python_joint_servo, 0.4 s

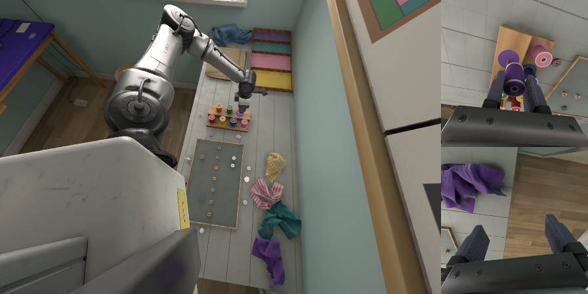R joints 16 69 -52 131 -129 79 -123, 293 -321 148, 0 0 -100, 0 -100 0, 94. L joints 64 78 -100 97 79 -55 7, 387 524 132, 0 0 -100, -26 -97 0, 33. Torso joints 550. Head 79 69. Camera 171 55 814, 7 35 -93, 98 -20 0
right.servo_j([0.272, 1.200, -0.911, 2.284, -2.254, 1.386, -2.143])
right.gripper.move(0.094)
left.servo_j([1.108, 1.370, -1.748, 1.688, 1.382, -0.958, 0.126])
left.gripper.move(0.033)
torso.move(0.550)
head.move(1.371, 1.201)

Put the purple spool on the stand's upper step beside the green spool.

left.servo_j([1.095, 1.364, -1.743, 1.641, 1.403, -0.944, 0.081])
left.gripper.move(0.025)
